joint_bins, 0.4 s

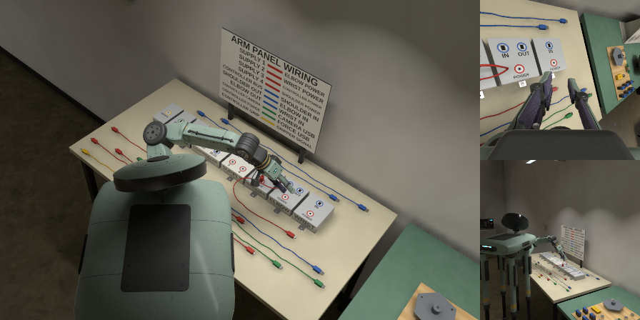R joints -12 104 59 126 -106 -68 -71, 387 -420 202, -12 -64 -76, -75 -44 49, 28. Torso joints 601. Base. Camera -716 -119 1586, 66 -7 -74, -5 -100 6

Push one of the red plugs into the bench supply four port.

147 113 133 125 129 120 209 60 128 128 128 128
